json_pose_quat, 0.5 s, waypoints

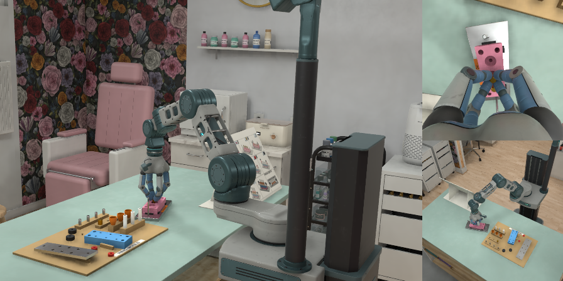R 637 -183 912, 0 0 -100, 86 -52 0, 10, tips 0 -14 157, 15 0 157, 0 15 157, -14 0 157. Base. Camera -502 1385 1522, 49 -85 -20, -86 -50 3
{"arm": {"position": [0.637, -0.183, 0.912], "rotation": [0.001, -0.870, -0.492, 0.001], "gripper": 0.010, "thumb": [0.000, -0.014, 0.157], "index": [0.015, 0.000, 0.157], "middle": [0.000, 0.015, 0.157], "ring": [-0.014, 0.000, 0.157]}, "base": [0.000, 0.000, 0.000]}

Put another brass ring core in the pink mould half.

{"arm": {"position": [0.636, -0.183, 0.904], "gripper": 0.000, "thumb": [0.000, -0.004, 0.152], "index": [0.002, 0.000, 0.150], "middle": [0.000, -0.001, 0.149], "ring": [0.000, 0.000, 0.149]}}
